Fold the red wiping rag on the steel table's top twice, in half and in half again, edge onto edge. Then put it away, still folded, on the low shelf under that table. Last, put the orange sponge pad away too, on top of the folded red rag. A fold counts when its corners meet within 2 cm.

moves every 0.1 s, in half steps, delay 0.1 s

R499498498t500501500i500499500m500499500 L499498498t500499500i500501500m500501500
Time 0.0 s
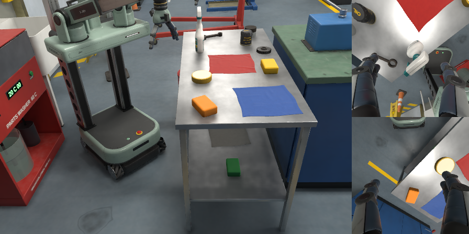C535 R481622581500600500574500567126t500425646i512574647m488574647e460568594 L538610710500600500426500433126t500575645i512426647m488426647e516559712

R507502505500510500500t500512500i500488500m500488500 L506504476497506497500t500488500i500512500m500512500
R519510510502524499500 L521514441493516495500i500512500m500512500
R529516515503536497500t500511499i500489499m500489499 L533524409491524492500t500489500i500511500m500511500
R535520517503542497500t500507499i500490499m500490499 L540530390488530492500t500493499i500511499m500511499
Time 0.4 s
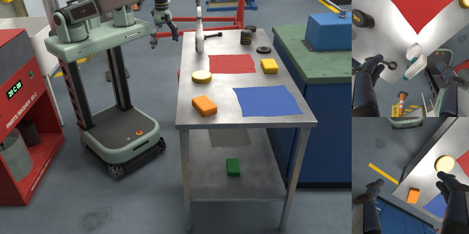C535 R483623582500600500580499560107t500437646i512561647m488561647e462569594 L541612703502600497422500438108t500563646i512438647m488438647e517561707

R537520519503546497500t500506500i500489500m500489500 L542532383488532492500t500494500i500511500m500511500
R538520520504548499500t500506500i500488500m500488500 L543534380487532490500t500494500i500511500m500511500
R538520520504548499500t500506500i500488500m500488500 L544532382487532490500t500494500i500512500m500512500
R538520520503548497500t500507500i500488500m500488500 L544534382487532490500t500493500i500512500m500512500
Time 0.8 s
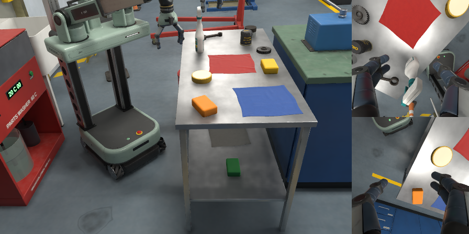C535 R490627586501600502594498534084t500445646i512546647m488546647e467572596 L549618682506599489411500454085t500555646i512453647m488453647e522565695

R538520520503548497500t500508500i500488500m500488500 L544532382487532490500t500492500i500512500m500512500
R538520520503548497500t500509500i500488500m500488500 L543534380485532489500t500491500i500512500m500512500
R538520520503546497500t500509500i500488500m500488500 L542538383487532488500t500491500i500512500m500512500
R538520520503546497500t500509500i500488500m500488500 L541548387485532489500t500491500i500512500m500512500
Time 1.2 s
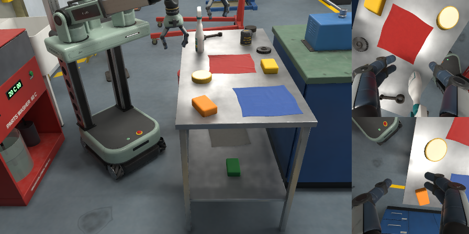C535 R496630589503600503599497511063t500454646i512534647m488534647e472575598 L556623665508598482405502469064t500546646i512465647m488465647e528570683

R537520519503546497500t500509500i500495500m500495500 L539560394487532490500t500491500i500505500m500505500
R537520519503548497500t500511500i500495500m500495500 L537574401487532490500t500489500i500505500m500505500
R538520520503548497500t500512500 L531586413487532490500t500488500
R538520520503548497500t500501500i500498500m500498500 L528598424485532489500t500499500i500502500m500502500
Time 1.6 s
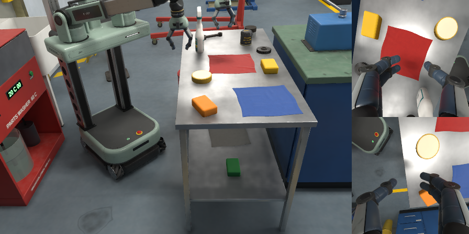C535 R502634592505600504599495485043t500466646i512527647m488527647e477578601 L562634649509596474401505486044t500534646i512473647m488473647e534580673

R537520522505548496500t500506499i500494499m500494499 L523606434485532489500t500494499i500507499m500507499
R535522520505548496500t500505500i500499500m500499500 L522612439488532489500t500495500i500501500m500501500
R535524520505546496500t500508499i500496499m500496499 L520614444489526491500t500491498i500505499m500505499
R534526518503546495500t500503500i500502500m500502500 L520612446t500497500i500498500m500498500
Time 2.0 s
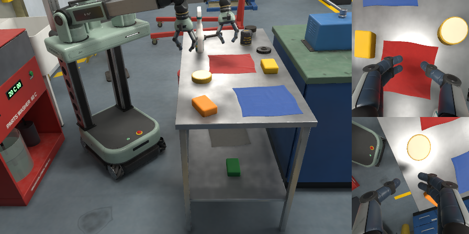C535 R509638596508600504590494456033t500473645i512523646m488523646e481581603 L566655637508593465401511504033t500526645i512477646m488477646e537597668

R533526517502546493500 L517604452
R530528517502546493500 L515592456
R527532516502546493500 L510568468
R524536513503546495500 L504540481
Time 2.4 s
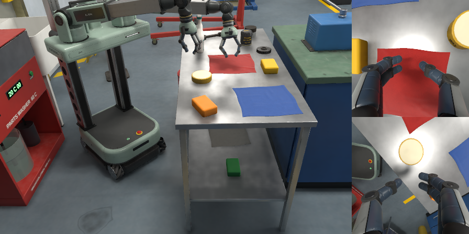C535 R513642598512599503578492437035t500473645i512525646m488525646e483585606 L569668631508593464401511506035t500527645i512475646m488475646e540610663

R517540511505548496500
R514540507504548499500
R507550505506540500500 L499498498
R504560502503526500500
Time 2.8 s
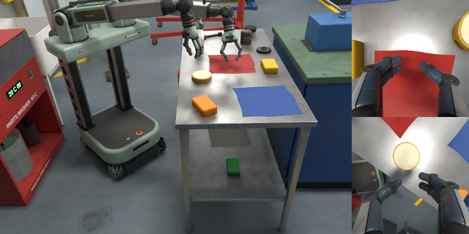C535 R516649600513599502559493419035t500473645i512525646m488525646e485591608 L569670630509593464401512506035t500527645i512475646m488475646e541612662

R500554500503514500500
R498536501
hold
hold
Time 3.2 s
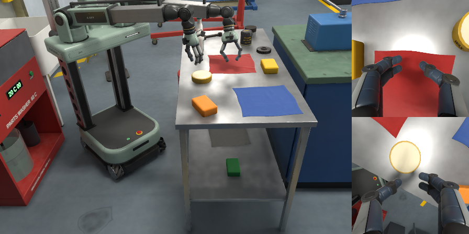C535 R516657600513599502554495416035t500473645i512525646m488525646e485597608 L569670630509593464401512506035t500527645i512475646m488475646e541612662

hold
R499498498
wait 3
R497496500 L497496500
hold
R497496500
R499496498
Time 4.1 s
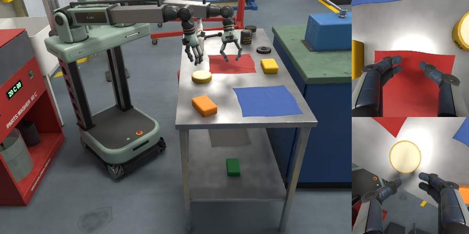C535 R516657600513599502554495416035t500473645i512525646m488525646e485597608 L569670630509593464401512506035t500527645i512475646m488475646e540612662

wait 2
L500502500
L501526504500498503500
L501554507
L502568509500498503500
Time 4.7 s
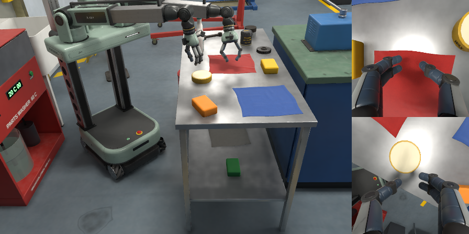C535 R516656600513599502554495416035t500473645i512525646m488525646e485597608 L569673630508593464401511505035t500527645i512475646m488475646e541615662

L500566506500498503500
L500552503
L498538501
L498524501
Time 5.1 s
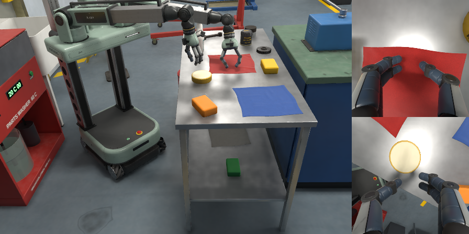C535 R516656600513599502554495416035t500473645i512525646m488525646e485597608 L569683631507593464401509504035t500527645i512475646m488475646e542623663

hold
hold
hold
L487504498516506500500
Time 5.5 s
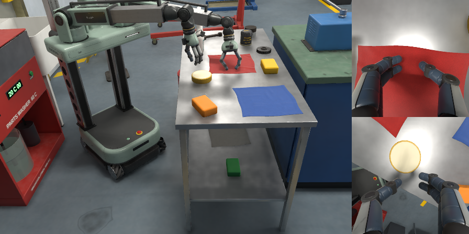C535 R516656600513599502554494416035t500473645i512525646m488525646e485597608 L569684631507593464401509504035t500526645i512475646m488475646e542624663

L476502497527512501500
L471502496533514501500t500502501
L469500497530516501500t500505501
L470500499528514502500t500505502
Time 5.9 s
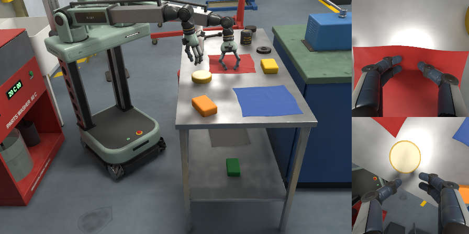C535 R516656600513599502554495416035t500473645i512525646m488525646e485597608 L565684631504597477401507512032t500524644i512475646m488474646e540622656

L470500499525514502500t500506502
L469502500525516502500t500506502
L467502502524518501500
L467502502523518502500
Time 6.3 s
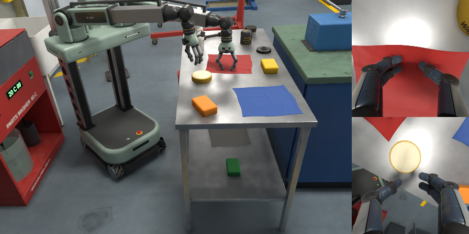C535 R516656600513599502554495416035t500473645i512525646m488525646e485597608 L562684631502599488402504520035t500526645i512475646m488474646e538621649

L466502503521518500500
L455502506516524500500t500504501
L445502512510532499500
L436502520506538500500
